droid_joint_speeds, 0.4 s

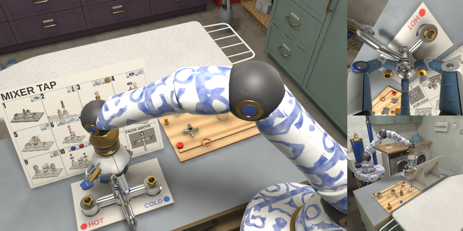R joints -55 37 0 84 0 59 43, 366 429 109, 0 0 -100, 98 20 0, 42, tips 0 -29 132, 25 15 133, -25 14 132. Torso joints 532. Base. Camera -121 432 853, 64 -22 -73, -35 -94 -3

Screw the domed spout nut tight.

[0.32, 0.01, 0.46, 0.02, -0.33, -0.01, -1.79, 0.71, 0.000, 0.000, 0.000, 0.000, 0.000, 0.000, 0.000, 0.000, 0.000, 0.000, 0.000, 0.000, 0.000]
